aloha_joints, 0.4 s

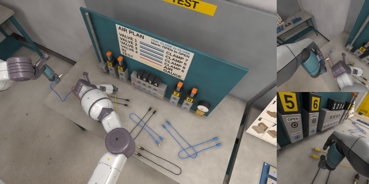R joints 119 0 -103 71 55 -93 142, 870 151 850, 27 13 -95, 47 -88 1, 13, tips 24 34 133, 26 79 135, 8 54 93. L joints 143 59 -87 116 82 -108 129, 683 286 1179, 19 -31 -93, -33 -92 24, 0, tips 25 -43 134, 28 -69 136, 9 -55 79. Torso joints 378. Base. Camera 468 -347 1949, 40 25 -88, 49 -87 -3
[2.501, 1.026, -1.516, 2.017, 1.427, -1.886, 2.250, 0.00, 0.025, -0.043, 0.134, 0.028, -0.069, 0.136, 0.009, -0.055, 0.079, 2.082, 0.006, -1.804, 1.238, 0.956, -1.625, 2.474, 0.11, 0.024, 0.034, 0.133, 0.026, 0.079, 0.135, 0.008, 0.054, 0.093, 0.378, 0.000, 0.000, 0.000]

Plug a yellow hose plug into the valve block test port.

[2.501, 1.027, -1.515, 2.017, 1.428, -1.885, 2.250, 0.00, 0.025, -0.046, 0.131, 0.028, -0.064, 0.133, 0.009, -0.055, 0.079, 2.071, -0.013, -1.809, 1.205, 0.939, -1.616, 2.480, 0.08, 0.024, 0.037, 0.133, 0.026, 0.079, 0.135, 0.009, 0.054, 0.093, 0.378, 0.000, 0.000, 0.000]
